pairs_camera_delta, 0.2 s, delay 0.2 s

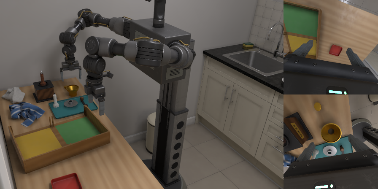R -489 -112 1955, -5 88 47, 92 -15 36, 110. L -209 54 1285, -4 87 49, 53 43 -73, 110. Base. Camera 1010, 5 -87 -49

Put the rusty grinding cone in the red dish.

R: position x=-47 y=-75 z=-55 rotation rx=-4.8 ry=+27.3 rz=+14.4 grip=-58 | L: rotation rx=+0.0 ry=-0.1 rz=+0.1 | base forward=+0 left=+0 turn_left=+0.0
